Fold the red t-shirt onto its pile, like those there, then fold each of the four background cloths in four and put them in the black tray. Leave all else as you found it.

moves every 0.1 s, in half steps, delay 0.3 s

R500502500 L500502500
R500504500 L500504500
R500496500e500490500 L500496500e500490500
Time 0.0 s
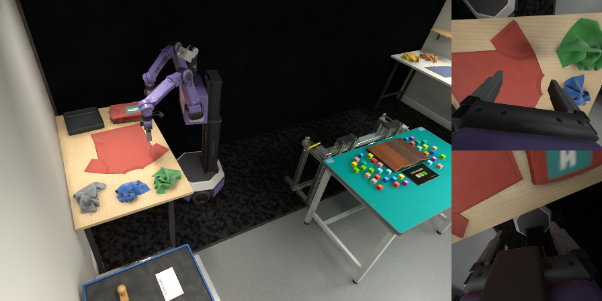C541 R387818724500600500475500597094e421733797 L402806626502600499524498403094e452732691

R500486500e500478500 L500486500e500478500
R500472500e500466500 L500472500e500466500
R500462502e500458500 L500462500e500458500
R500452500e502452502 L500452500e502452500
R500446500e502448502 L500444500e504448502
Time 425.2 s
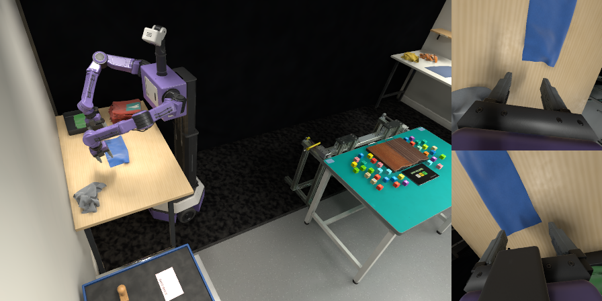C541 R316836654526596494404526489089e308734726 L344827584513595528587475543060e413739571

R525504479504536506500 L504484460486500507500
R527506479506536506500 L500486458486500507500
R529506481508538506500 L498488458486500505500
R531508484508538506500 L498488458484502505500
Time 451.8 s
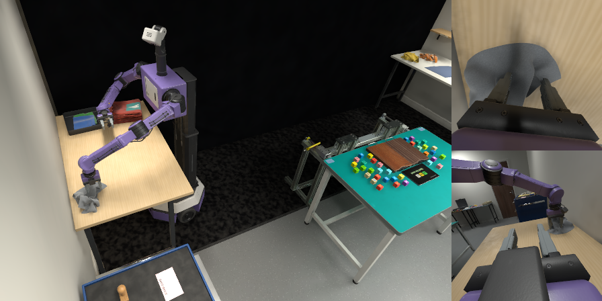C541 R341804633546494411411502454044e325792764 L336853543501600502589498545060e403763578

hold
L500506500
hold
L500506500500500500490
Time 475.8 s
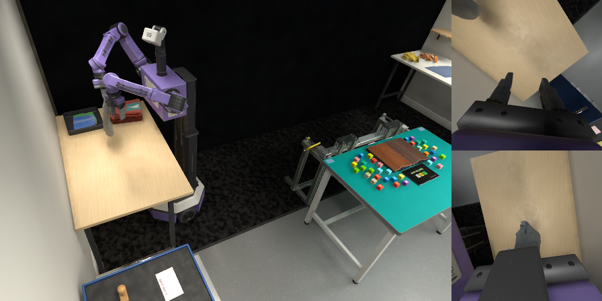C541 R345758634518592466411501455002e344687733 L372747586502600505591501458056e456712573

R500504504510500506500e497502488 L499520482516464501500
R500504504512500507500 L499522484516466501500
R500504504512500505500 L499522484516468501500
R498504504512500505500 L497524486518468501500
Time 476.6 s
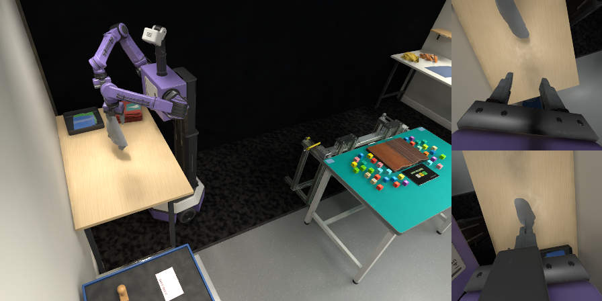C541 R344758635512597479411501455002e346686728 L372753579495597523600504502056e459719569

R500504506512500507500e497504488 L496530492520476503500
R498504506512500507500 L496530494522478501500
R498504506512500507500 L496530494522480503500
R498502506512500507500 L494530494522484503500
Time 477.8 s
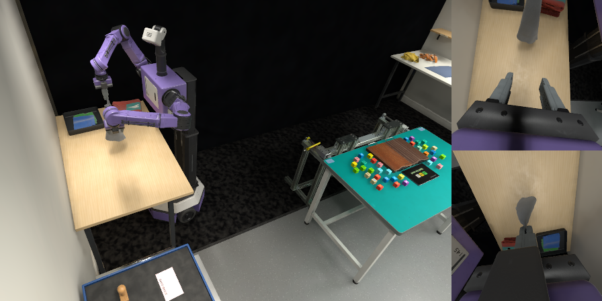C541 R343756639500600501411500455002e351685720 L371767575478580556593500536056e465734565

R500504508514500509500 L494550502527490515500
R500504506516500509500 L494554506529490515500
R500504506516500509500 L494554508529490517500
R500504506516500509500 L494556510531490518500
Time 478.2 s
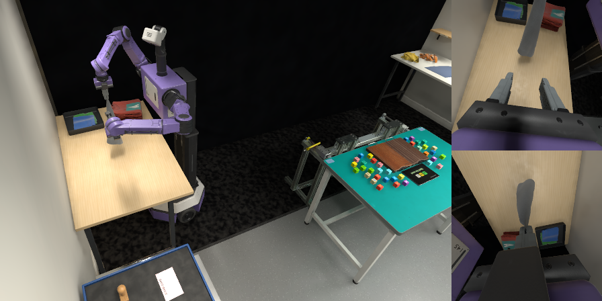C541 R343756640496599509411500455002e353685716 L370773575470569566591500541056e468739565

R500504506516500509500 L492556510531490520500
R500504508516500509500 L490556507529490517500
R500504506514500507500 L490552505525490517500
R500504504510500504500 L492544506519492513500
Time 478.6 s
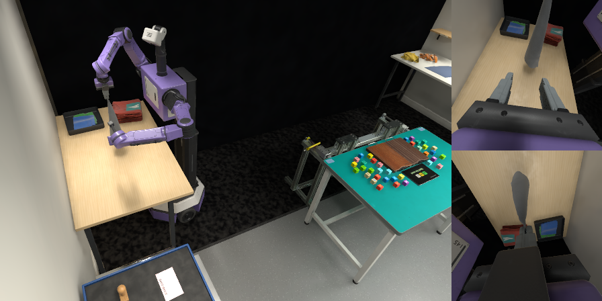C541 R343756642490598519411500455002e357686712 L369782576460552575589501546056e470745565

R498504504508500504500 L494536506515494511500
L496524506
hold
hold
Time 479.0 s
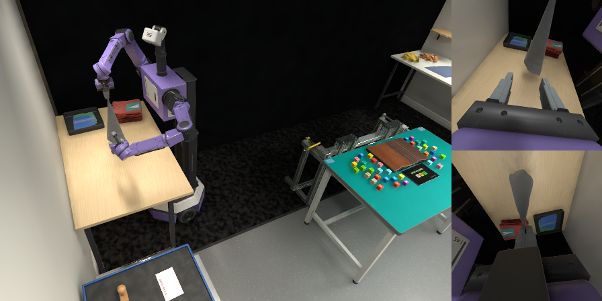C541 R343755643487596526411500455002e359686709 L367791577452536580586502551056e470748565

hold
hold
hold
hold
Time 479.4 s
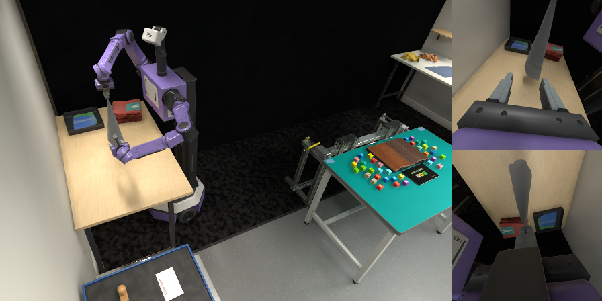C541 R343755643486595528411500455002e359686708 L367792578450533580585502552056e470748564

hold
hold
hold
hold
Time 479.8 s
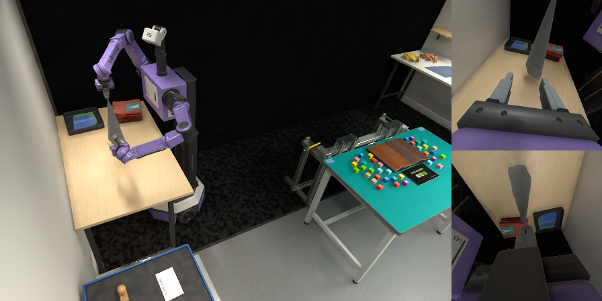C541 R343755643486595528411500455002e359686708 L367792578450533580585502552056e470748565

hold
hold
hold
hold
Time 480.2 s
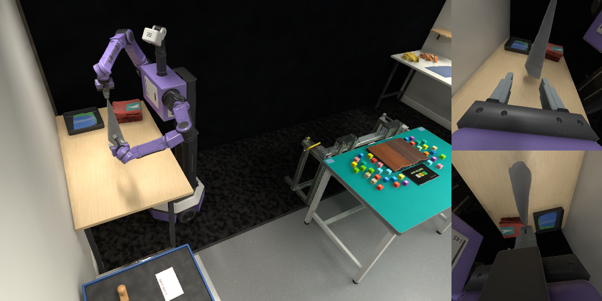C541 R343755643486595528411500455002e359686708 L367792578450533580585502552056e470748565

hold
hold
hold
hold
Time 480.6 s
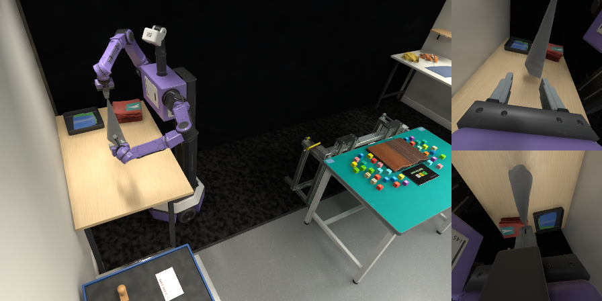C541 R343755643486595528411500455002e359686708 L367792578450533580585502552056e470748565

hold
hold
hold
hold
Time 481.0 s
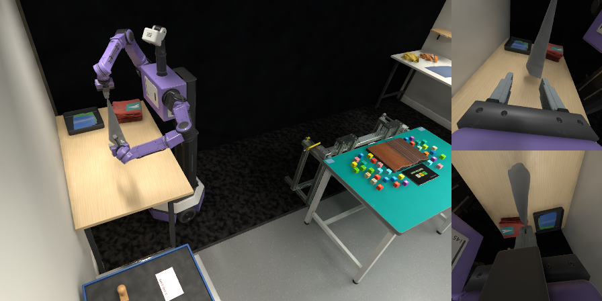C541 R343755643486595528411500455002e359686708 L367792578450533580585502552056e470748565

hold
hold
hold
hold
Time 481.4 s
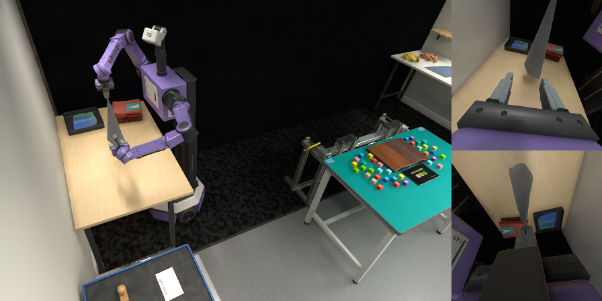C541 R343755643486595528411500455002e359686708 L367792578450533580585502552056e470748565

hold
hold
hold
hold
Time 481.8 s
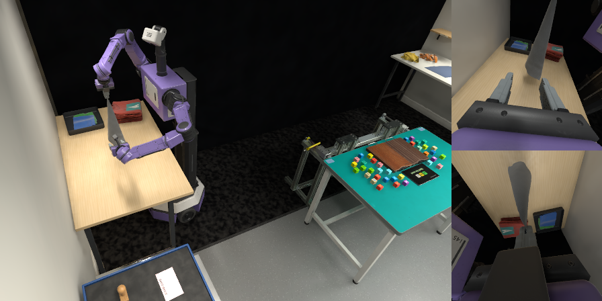C541 R343755643486595528411500455002e359686708 L367792578450533580585502552056e470748565

hold
hold
hold
hold
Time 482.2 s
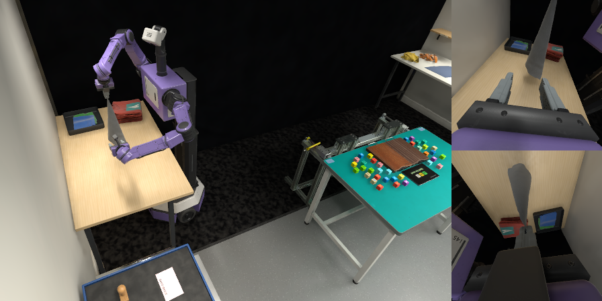C541 R343755643486595528411500455002e359686708 L367792578450533580585502552056e470748565

hold
hold
hold
L500506500500500500478
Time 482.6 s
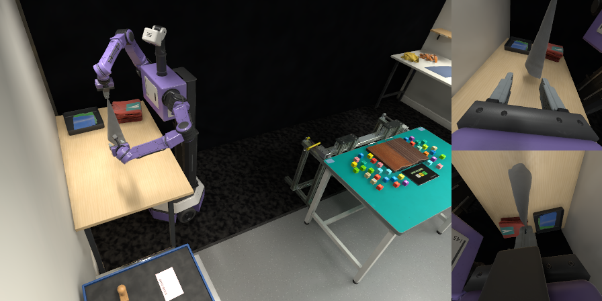C541 R343755643486595528411500455002e359686708 L367792578450533580585502552056e470748565

R502506500500506500500 L502508504
R502506500500512500500 L502510510502498500500
R502506500500520498500e488504495 L501512516502496502500
R502506498500528498500e480508495 L501514520502496502500
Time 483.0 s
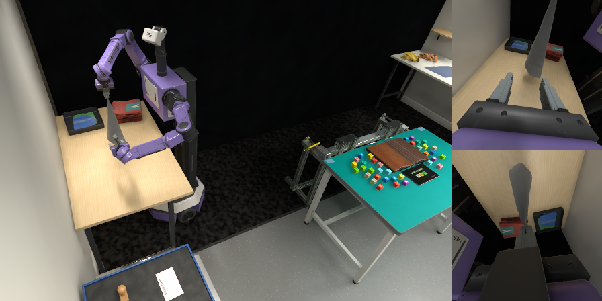C541 R343755643486595528410500456002e359686708 L367792578450533580585502552034e470748565

R504506498500534498500 L501518522502494502500
R502506498500540498500 L501520526502494500500
R502504498500542498500 L503522528502494500500
R504504498500542498500 L505522530502494500500
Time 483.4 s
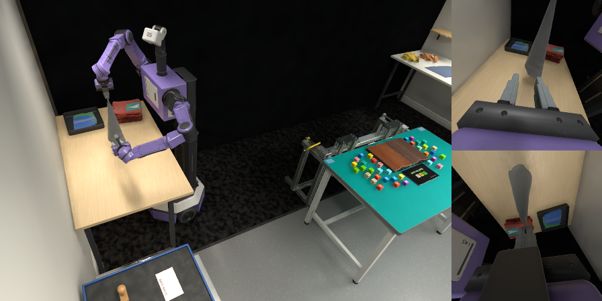C541 R343755643491595529405500470002e358687707 L367794581448532579584502554034e472749565

R504504498500542500500 L505522528500494502500
R504504498500542500500e492504496 L503520528500494502500
R504504498500542500500e482506499 L503520528500494502500
R504504498500542500500 L503520526502494500500
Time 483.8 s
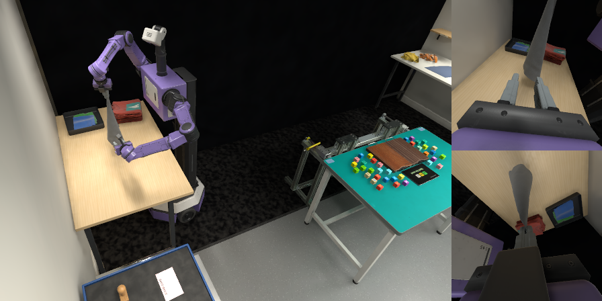C541 R344755642500595531400501495002e359687705 L368797586445531577582502558034e475751566

R502506498500542502500 L501520526502494500500
R502506500502542502500 L501520526502494500500
R504504498502540502500 L503520526502494500500
R504504498502540502500 L501520526500494500500
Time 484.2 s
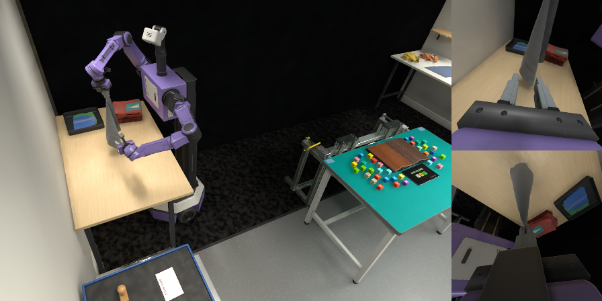C541 R345755641507595530402501521002e358688705 L368799591442530575580502561034e477752567

R504504498500540502500e494500504 L501518526500494502500
R502506500500540502500e484500509 L501518528
R504506500500540502500 L501518526502496500500
R502506498500540502500 L501516526502494500500
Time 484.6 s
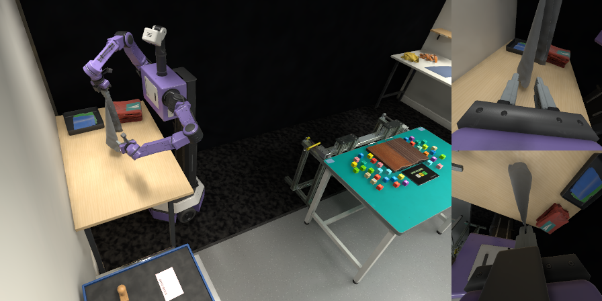C541 R346755640513595528410499544002e359688704 L368802596439530573577502563034e479753568

R504504498500540500500 L501516524
R504504498500538500500 L501516522500494502500
R504504498500538500500 L501518522
R502506498500540500500 L499518524500494500500
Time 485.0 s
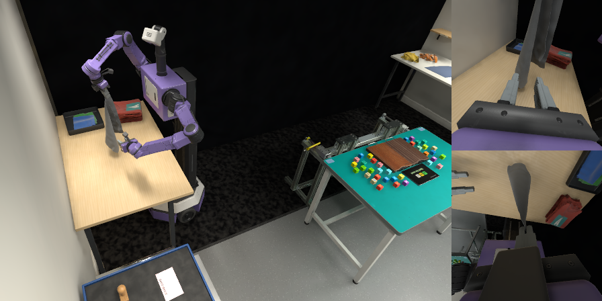C541 R346755639518595524424498564002e358688706 L369804600437529572575502566034e480753568

R502506498498540500500 L499516524
R502506498498538498500 L499516524500494500500
R502504498498536498500 L501514522
R502504498500532498500 L503514520500496500500
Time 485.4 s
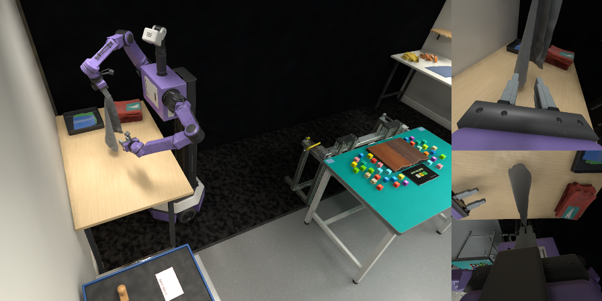C541 R346755638524595519441498581002e359687707 L369806604434528570573502568034e480754569

R502504498500526500500 L503514514
R502506500500518500500 L502512510500498500500
R500506500500512500500
hold
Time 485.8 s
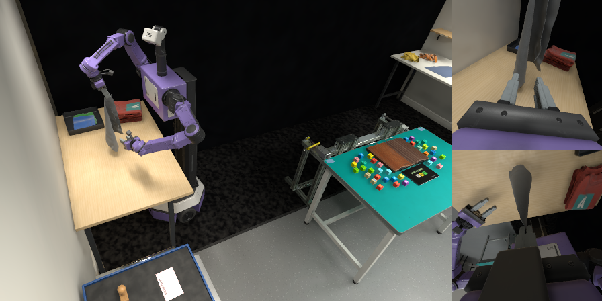C541 R347754638528595514458499591002e360686708 L369807608433528568572502570034e481754569

hold
hold
hold
hold
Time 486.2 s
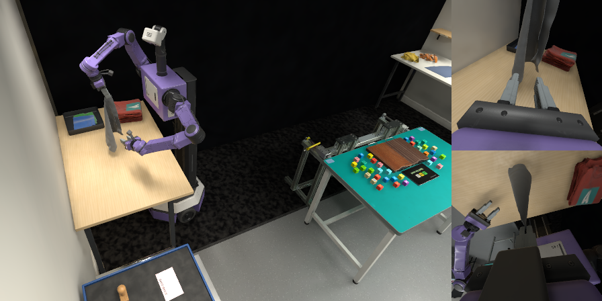C541 R347754638529595512463499593002e361685709 L369808609432528568571502570034e481754569

hold
hold
hold
hold
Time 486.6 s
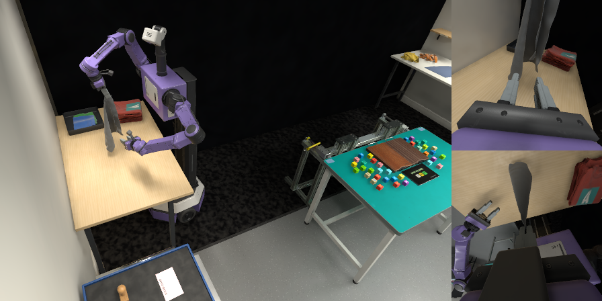C541 R347754638529595512463499593002e361685709 L369808608432528568571502570034e481754569

hold
hold
hold
hold
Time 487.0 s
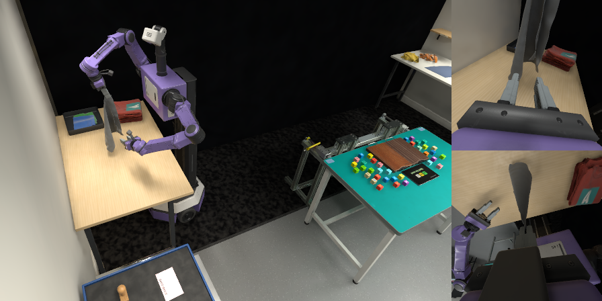C541 R347754638529595512463499593002e361685709 L369808608432528568571502570034e481754569

hold
hold
hold
hold
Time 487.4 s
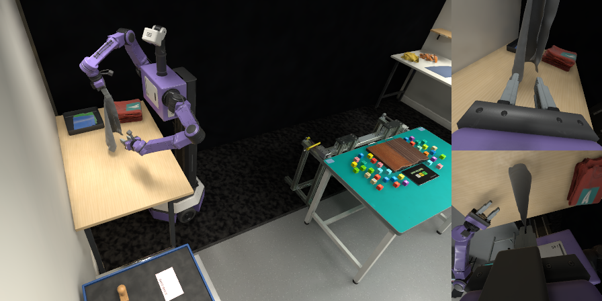C541 R347754638529595512463499593002e361685709 L369808608432528568571502570034e481754569

hold
hold
hold
hold
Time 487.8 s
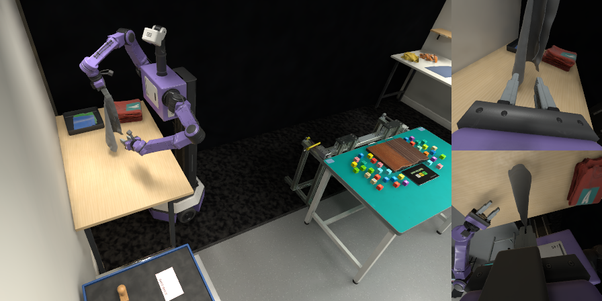C541 R347754638529595512463499593002e361685709 L369808608432528568571502570034e481754569

L498506506502500500490
L485506527
L467504550
L454504570500500502500
L450502578
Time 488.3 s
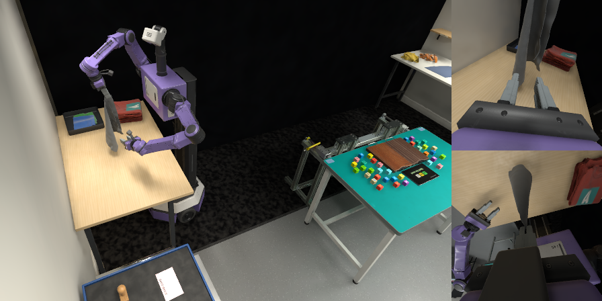C541 R347754638529595512463499593002e361685709 L369808609432528568571502570024e480754568

L450502580502498502500
L454500574
L469500551
L485502525
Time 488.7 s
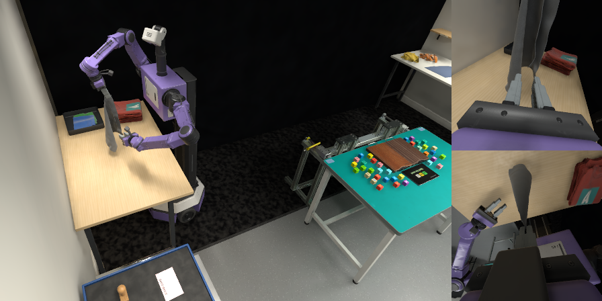C541 R346754638529595512463499593002e361685709 L361807621432527568572502570024e470757565

hold
hold
hold
hold
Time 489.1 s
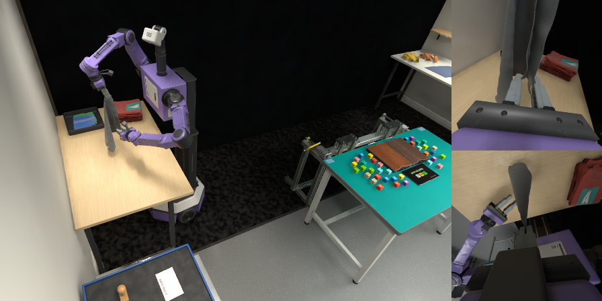C541 R346754638529595512463499593002e361685709 L356807629432527568571502570024e464760564

L494506498
R500506500 L486508495
L480510497
L478512501e480518499
L478512509
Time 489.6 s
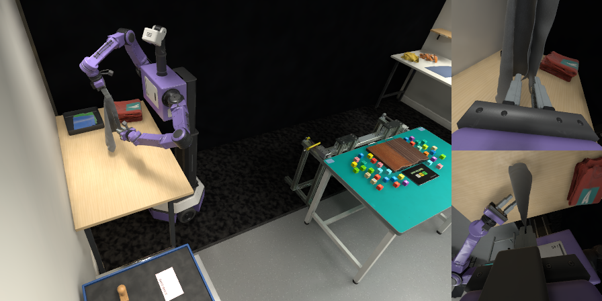C541 R347754638529595512463499593002e361685709 L356807629432526568571502571024e464760563

L477512513
L477512519
L477514525e474522499
L479514525
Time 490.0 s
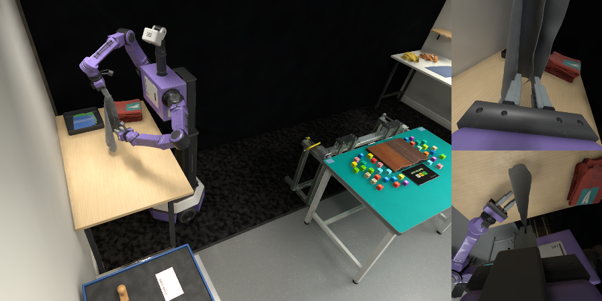C541 R347754637529595512463499593002e361685709 L352808630432526568571502570024e460763563

L485512523
L491508514
hold
hold
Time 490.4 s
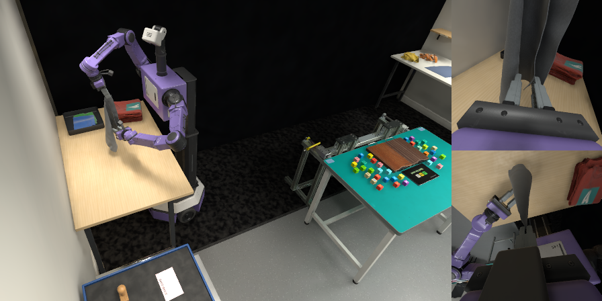C541 R347754638529595512463499593002e361685709 L348809634432526568571502570024e455766563

hold
hold
hold
hold
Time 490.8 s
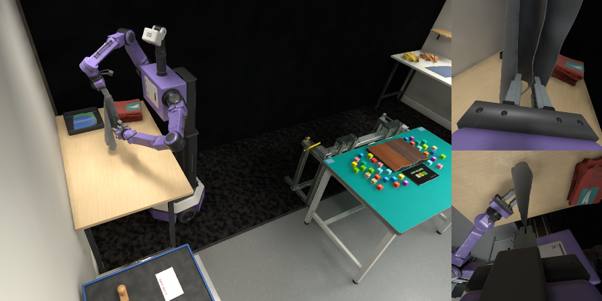C541 R347754638529595512463499593002e361686709 L347809635432526568571502570024e454766563

hold
hold
hold
hold
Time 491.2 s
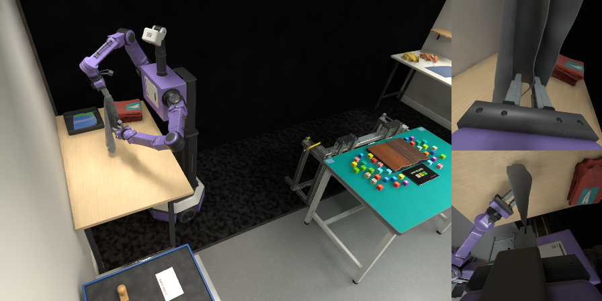C541 R347754638529595512463499593002e361686709 L347809635432526568571502570024e454766563

hold
hold
hold
hold
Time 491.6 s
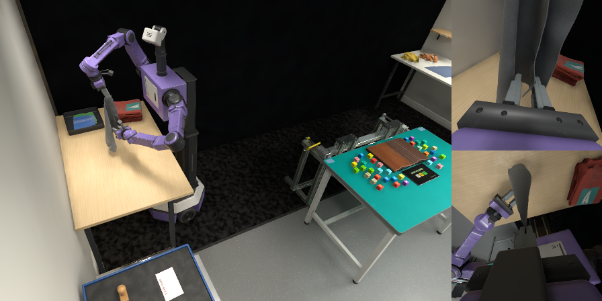C541 R347754638529595512463499593002e361686709 L347809635432526568571502571024e454766563

hold
hold
hold
hold
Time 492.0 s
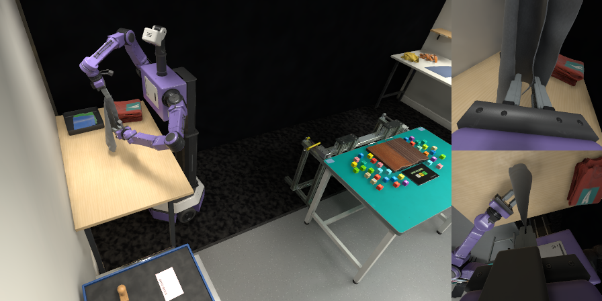C541 R347754638529595512463499593002e361686709 L347809635432526568571502571024e454766563

hold
hold
L500506500500500500476
hold
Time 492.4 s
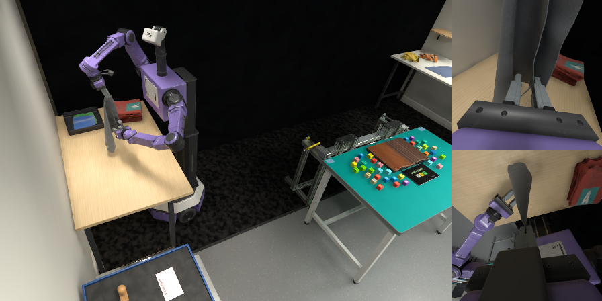C541 R347754638529595512463499593002e361686709 L347809635432526568571502571024e454766563

hold
hold
hold
hold
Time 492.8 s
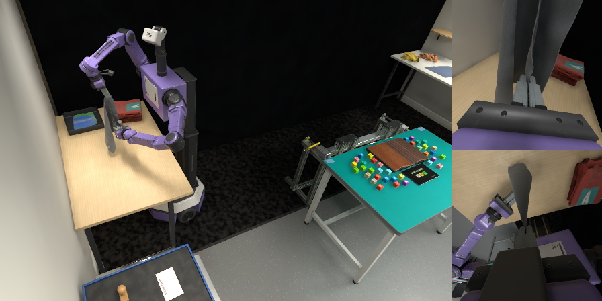C541 R347754638529595512463499593002e361686709 L347809635432526568571502571006e454766563

hold
hold
hold
hold
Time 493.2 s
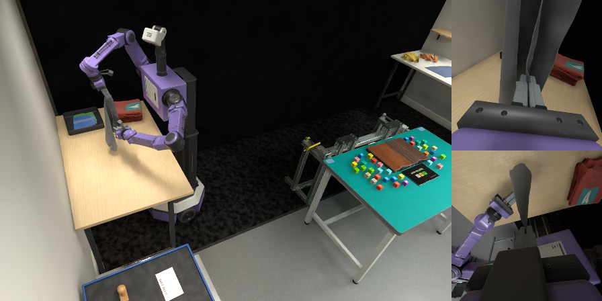C541 R347754638529595512463499593002e361686709 L347809635432526568571502571006e454766563

hold
hold
hold
hold
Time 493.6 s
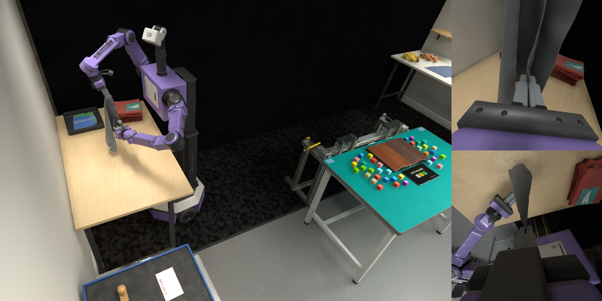C541 R347754638529595512463499593002e361686709 L347809635432526568571502571006e454766563

hold
hold
hold
hold
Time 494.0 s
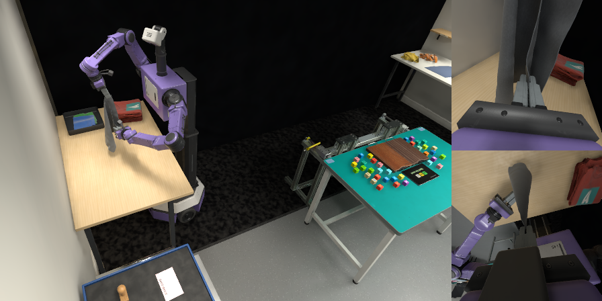C541 R347754638529595512463499593002e361686709 L347809635432526568571502571006e454766563

R494506500498494502500 L496506492500502500500
R488508501498490504500 L495504482498502498500
R482510503498482506500 L492502468496502496500e502488498
R476512505498476508500 L490500459494502494500e500484498
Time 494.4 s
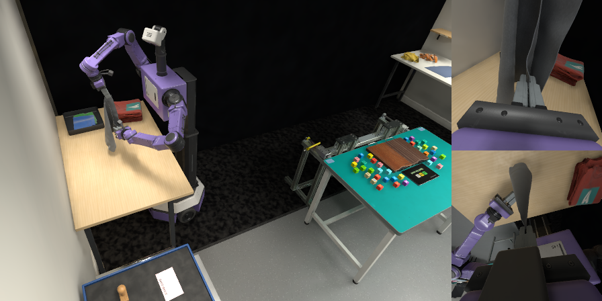C541 R346754638528595512462499593002e360686709 L347809635432526568571502570006e454766563

R468512506496470510500 L484496451490504492500e498478496
R462514508494466510500 L483494449489506489500
R459516510492462510500 L479492445485506487500
R459518510490460509500 L477490447483508483500
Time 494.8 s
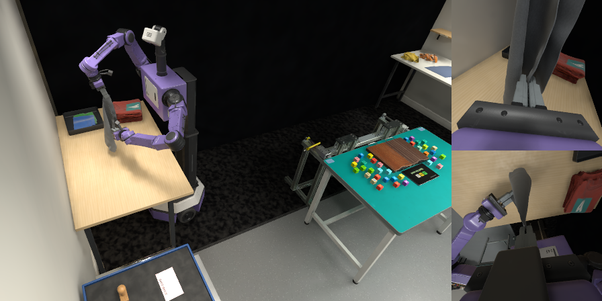C541 R343755638523596514450499587002e360686709 L345808628434531568572502569006e454763562

R459520510490460509500 L477486445479508481500
R459522510490460509500 L477482447477510479500
R459524512490460509500 L477480447475510477500
R457524512490458507500 L476478451473510477500
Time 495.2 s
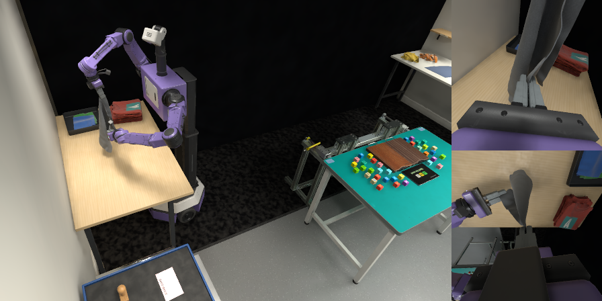C541 R336757640514598512431501573002e357686711 L341805619440543568576502565006e450756561

R455524512492458508500e467506522 L476478455473508477500
R455524512494458506500 L478476459473508477500
R455526512494460504500 L480478463475506479500
R457528510494460502500 L482478467475506481500
